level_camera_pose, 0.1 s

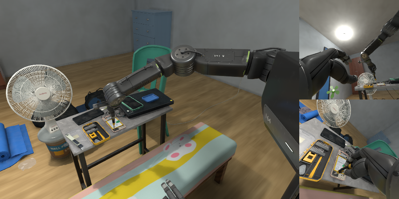R -177 499 713, 2 100 7, -36 -5 93, 6, tips 12 30 104, 20 48 105, 5 49 105, -8 36 46, -19 35 42. L 58 492 326, -43 19 88, 43 90 2, 41, tips 12 -13 105, 20 -66 106, 5 -66 105, -8 -34 55, -18 -33 50. Camera 602, 0 50 87, 100 0 0
R456625428502600507464495593006t500500500i500500500m500500500r500500500l500500500 L515623332457519588543590502041t500500500i500500500m500500500r500500500l500500500

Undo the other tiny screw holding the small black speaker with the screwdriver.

R456625428502600507464495593000t501513496i499494498m500493497r500499501 Ll500500499
